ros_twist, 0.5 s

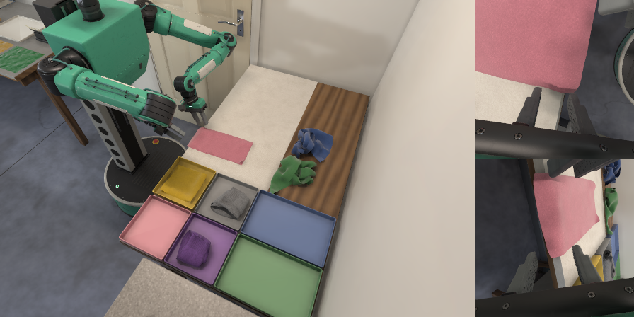R 389 -50 28, 84 12 -52, 53 0 85, 50. L 442 65 43, 35 -4 -93, -94 1 -35, 38. Base. Camera 1018 -750 1013, -26 56 -79, 90 43 0

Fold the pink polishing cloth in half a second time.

right_twist: {linear: {x: 0.000, y: 0.000, z: 0.000}, angular: {x: 0.00, y: 0.00, z: 0.00}}
right_gripper: {position: 0.050}
left_twist: {linear: {x: -0.054, y: -0.006, z: -0.007}, angular: {x: -0.06, y: -0.57, z: -0.04}}
left_gripper: {position: 0.042}
cmd_vel: {linear: {x: 0.000, y: 0.000}, angular: {z: 0.000}}
